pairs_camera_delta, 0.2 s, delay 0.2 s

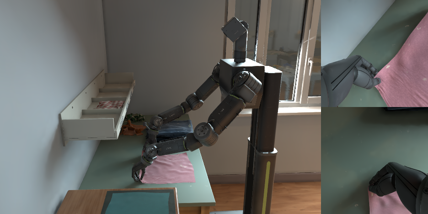R -104 278 1835, -60 68 -42, 38 70 60, 1, tips 11 31 104, 17 44 106, 3 46 105, -11 47 102, -24 49 93. L -113 388 1546, 7 95 30, 98 -1 -20, 3, tips 13 -32 104, 18 -48 106, 3 -47 106, -11 -47 103, -25 -50 93. Base. Camera 867, -2 -95 -31

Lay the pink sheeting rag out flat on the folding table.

R: position x=-6 y=-2 z=+8 grip=+22 thumb thumb_x=+2 thumb_y=-10 thumb_z=+0 index index_x=+1 index_y=+13 index_z=-1 middle middle_x=+0 middle_y=+11 middle_z=+0 ring ring_x=+1 ring_y=+10 ring_z=+0 little little_x=+1 little_y=+10 little_z=-1 | L: position x=-7 y=+2 z=-3 rotation rx=+0.0 ry=+0.0 rz=+0.1 grip=+20 thumb thumb_x=-1 thumb_y=+11 thumb_z=+0 index index_x=+0 index_y=-10 index_z=-1 middle middle_x=+0 middle_y=-10 middle_z=+0 ring ring_x=+1 ring_y=-9 ring_z=+0 little little_x=+1 little_y=-9 little_z=-1 | base forward=+0 left=+0 turn_left=+0.0
